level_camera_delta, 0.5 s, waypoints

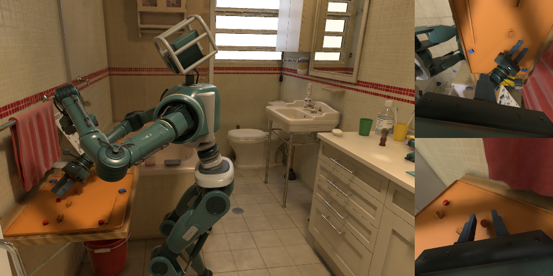R -577 546 1008, -52 57 -64, -77 0 63, 34. L -432 341 995, 5 91 40, -99 0 12, 0. Base. Camera 590, 0 30 95, 100 -2 0

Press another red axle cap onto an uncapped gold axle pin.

R501508499500500500500 L499500500 B500500500
